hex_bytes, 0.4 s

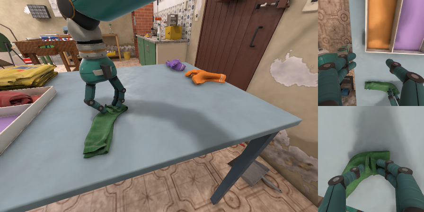R -156 204 298, 0 100 1, 61 -1 79, 27, tips 0 -23 146, 12 21 147, -12 21 146. L -345 117 107, 0 100 0, -29 0 96, 69, tips 0 44 145, 12 -43 147, -12 -43 147. Base. Head -17 34. Camera 235, 0 57 82, 100 0 0

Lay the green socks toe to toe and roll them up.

7F2784762800800800C74800800800800800800800800800800800800800800800724800800800800800800800800800800800800800800
